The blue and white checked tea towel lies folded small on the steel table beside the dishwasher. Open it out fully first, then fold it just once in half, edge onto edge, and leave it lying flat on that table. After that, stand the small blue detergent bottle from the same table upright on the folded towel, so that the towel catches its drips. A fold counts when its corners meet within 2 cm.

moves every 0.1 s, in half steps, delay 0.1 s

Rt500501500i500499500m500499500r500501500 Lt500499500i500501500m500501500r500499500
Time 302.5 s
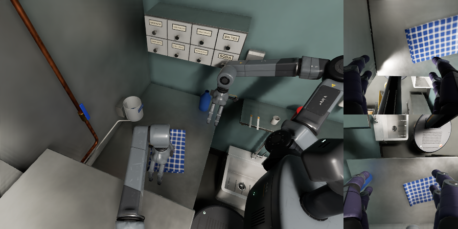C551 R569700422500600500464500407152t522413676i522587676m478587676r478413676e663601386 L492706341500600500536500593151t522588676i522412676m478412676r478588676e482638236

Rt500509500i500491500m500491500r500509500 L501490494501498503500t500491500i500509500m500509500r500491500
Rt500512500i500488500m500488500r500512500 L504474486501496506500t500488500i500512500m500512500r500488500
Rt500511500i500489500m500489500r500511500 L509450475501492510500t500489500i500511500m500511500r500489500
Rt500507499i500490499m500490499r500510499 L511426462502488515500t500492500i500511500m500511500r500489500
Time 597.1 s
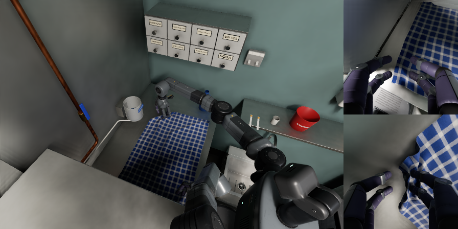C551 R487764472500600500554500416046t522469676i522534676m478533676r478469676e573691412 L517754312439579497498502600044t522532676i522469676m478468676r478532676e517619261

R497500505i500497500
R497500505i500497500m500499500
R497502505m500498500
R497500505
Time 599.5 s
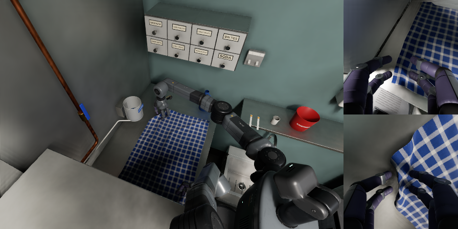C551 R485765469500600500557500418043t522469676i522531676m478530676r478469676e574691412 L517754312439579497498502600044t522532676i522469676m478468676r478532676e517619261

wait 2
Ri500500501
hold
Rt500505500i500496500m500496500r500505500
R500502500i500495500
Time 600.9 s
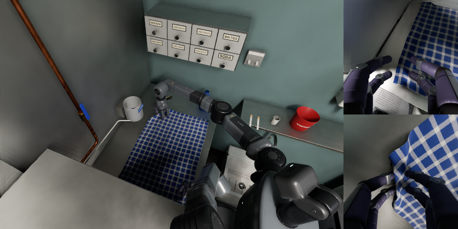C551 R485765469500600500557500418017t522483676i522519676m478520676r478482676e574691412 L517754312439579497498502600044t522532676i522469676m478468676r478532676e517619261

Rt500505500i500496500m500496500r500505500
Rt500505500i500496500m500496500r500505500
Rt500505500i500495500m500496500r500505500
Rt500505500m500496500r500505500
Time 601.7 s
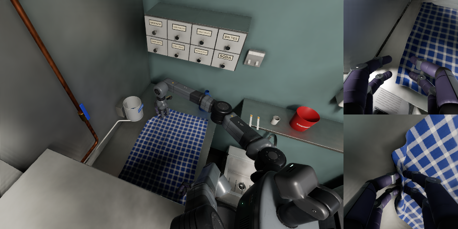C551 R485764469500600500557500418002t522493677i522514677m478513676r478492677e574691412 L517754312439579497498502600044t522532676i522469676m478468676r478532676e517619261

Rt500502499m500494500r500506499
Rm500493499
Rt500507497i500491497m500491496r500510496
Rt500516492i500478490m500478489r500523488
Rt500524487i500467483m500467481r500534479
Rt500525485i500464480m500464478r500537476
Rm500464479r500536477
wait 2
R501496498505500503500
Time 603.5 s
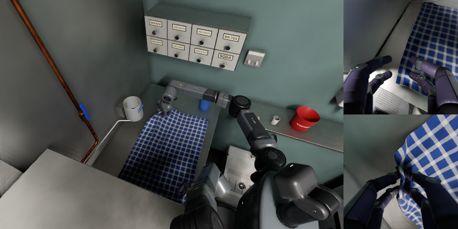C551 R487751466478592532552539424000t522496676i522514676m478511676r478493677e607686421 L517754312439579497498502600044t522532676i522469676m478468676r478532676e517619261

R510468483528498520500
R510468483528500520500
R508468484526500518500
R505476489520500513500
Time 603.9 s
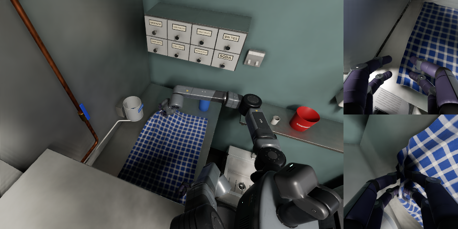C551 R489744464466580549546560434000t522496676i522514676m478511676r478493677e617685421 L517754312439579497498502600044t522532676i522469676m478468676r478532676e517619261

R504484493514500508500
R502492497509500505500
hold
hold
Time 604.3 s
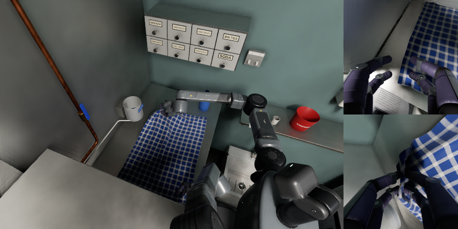C551 R490740462460571558541571442000t522496676i522514676m478511676r478493677e622684420 L517754312439579497498502600044t522532676i522469676m478468676r478532676e517619261

hold
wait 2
R501506498
R502516497498500499500
R503530495495500497500
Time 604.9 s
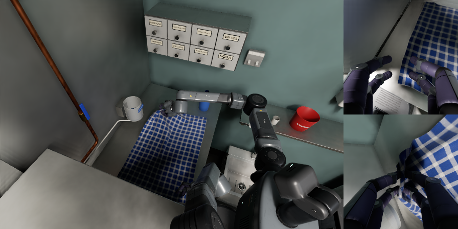C551 R490741462460571558541571442000t522496676i522514676m478511676r478493677e622684420 L517754312439579497498502600044t522532676i522469676m478468676r478532676e517619261

R503540495493500496500
R505540491491500495500
R506534490486500492500
R510526487481500486500
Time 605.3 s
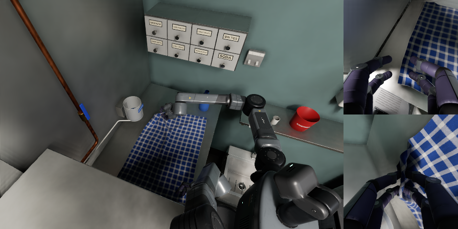C551 R491749461462575554543566439000t522496676i522514676m478511676r478493677e621685420 L517754312439579497498502600044t522532676i522469676m478468676r478532676e517619261

R511518486477500484500
R509514485473500483500
R510514483471500482500
R512514484474500482500
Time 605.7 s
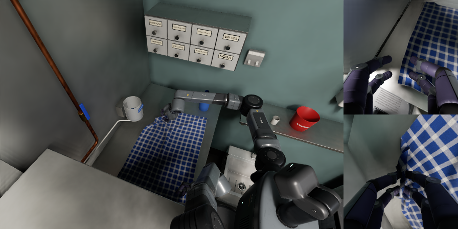C551 R494754457473589538550546427000t522496676i522514676m478511676r478493677e616686421 L517754312439579497498502600044t522532676i522469676m478468676r478532676e517619261

R509514485476500483500
R507510488481500486500
R505506491486500492500
R502502497
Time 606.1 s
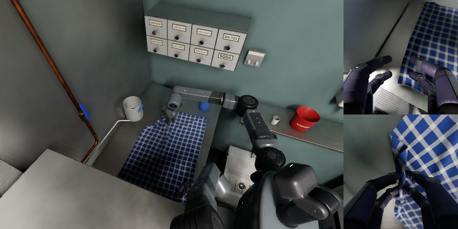C551 R496757453484596523555528421000t522496676i522514676m478511676r478493677e611687421 L517754312439579497498502600044t522532676i522469676m478468676r478532676e517619261

R499500497498500499500
hold
hold
hold
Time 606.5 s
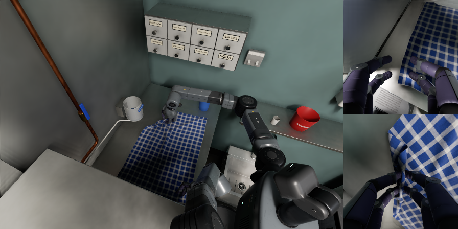C551 R496758453485597521555526421000t522496676i522514676m478511676r478493677e610688421 L517754312439579497498502600044t522532676i522469676m478468676r478532676e517619261

hold
R507498493
R513498482498500499500
R522498469495500497500
R528496458494500494500
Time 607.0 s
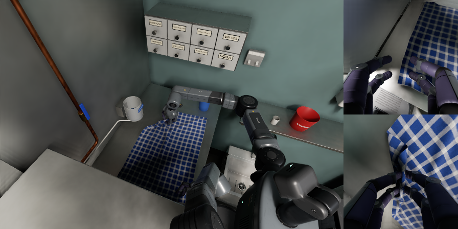C551 R498758451485597520555525421000t522496676i522514676m478511676r478493677e612687421 L517754312439579497498502600044t522532676i522469676m478468676r478532676e517619261

R530498455494500494500
R531500453490500494500
R530504455488500493500
R526508457486500492500
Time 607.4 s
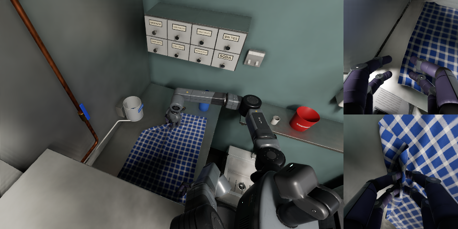C551 R504757441489598515556519419000t522496676i522514676m478511676r478493677e617686421 L517754312439579497498502600044t522532676i522469676m478468676r478532676e517619261

R522508469488500493500
R515504479491500495500
R507502488
hold
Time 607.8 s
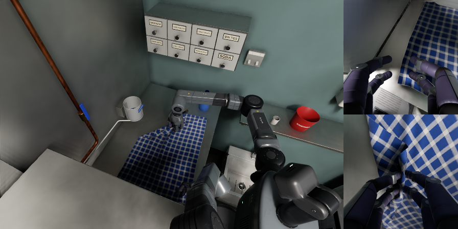C551 R510759434494600508557509418000t522496676i522514676m478511676r478493677e619686421 L517754312439579497498502600044t522532676i522469676m478468676r478532676e517619261

R500498500498500499500
hold
hold
hold
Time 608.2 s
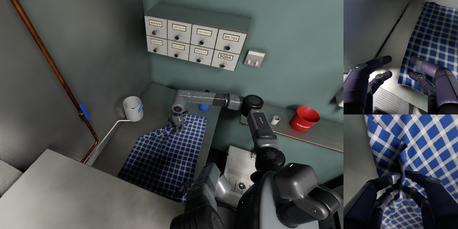C551 R510759433495600507557508418000t522496676i522514676m478511676r478493677e619686421 L517754312439579497498502600044t522532676i522469676m478468676r478532676e517619261

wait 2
R501502498505500503500
R503502495514500508500
R505502491522500514500
R506502490527500517500
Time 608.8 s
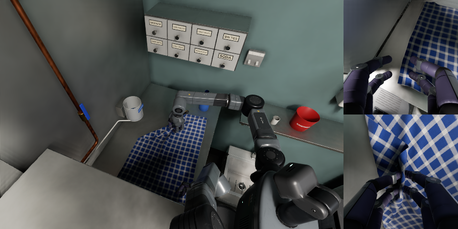C551 R510759433492599512557514419000t522496676i522514676m478511676r478493677e621686420 L517754312439579497498502600044t522532676i522469676m478468676r478532676e517619261

R507502488528500520500
R507502488530500521500
R508504491530500521500
R506504490528500520500
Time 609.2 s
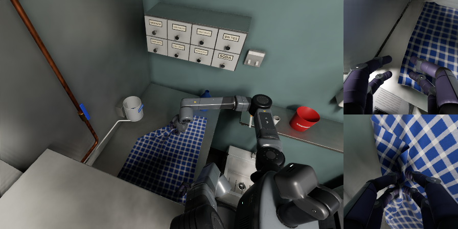C551 R511760432476590535552543426000t522496676i522514676m478511676r478493677e633683418 L517754312439579497498502600044t522532676i522469676m478468676r478532676e517619261

R505502491521500515500
R503502495515500509500
R501502498509500505500
hold
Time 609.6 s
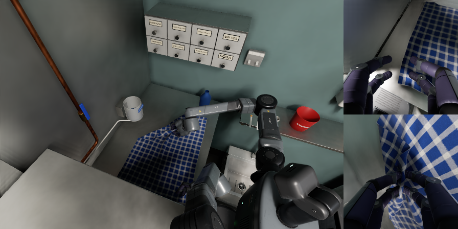C551 R512760431467582547547558433000t522496676i522514676m478511676r478493677e636682418 L517754312439579497498502600044t522532676i522469676m478468676r478532676e517619261

hold
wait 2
Rt500522487i500466482m500467481r500534479
R499498497t500508493i500480490m500482490r500518488
Rt500486499i500504498m500506498r500491497
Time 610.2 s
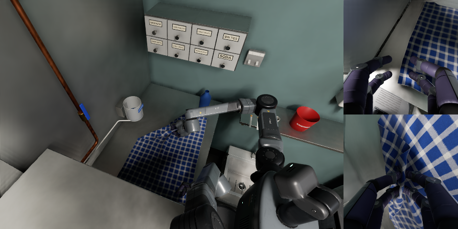C551 R512760431466581548546559434000t522495676i522513676m478511676r478493677e636682418 L517754312439579497498502600044t522532676i522469676m478468676r478532676e517619261

Rt500476500i500517500m500520500r500477499
Rt501473501i500522501m500524501r500474500
Rt500484501i500516502m500517502r500481502
Rt500495501i500506501m500506501r500493501
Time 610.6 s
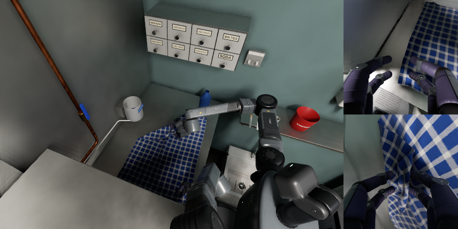C551 R512760430466581548546559434040t522470676i522529675m478529675r478471675e636682418 L517754312439579497498502600044t522532676i522469676m478468676r478532676e517619261

hold
Rt500501500r500501500
R501498498
R502498497
R504498498
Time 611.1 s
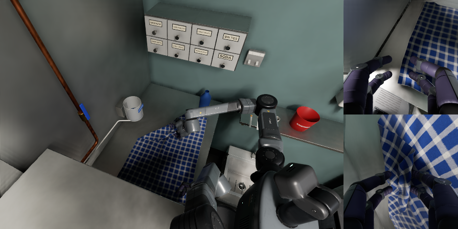C551 R512760430466581548546559434045t522468676i522532676m478532676r478468676e636682417 L517754312439579497498502600044t522532676i522469676m478468676r478532676e517619261

R504498498
R502498497
R502498497
R502498497
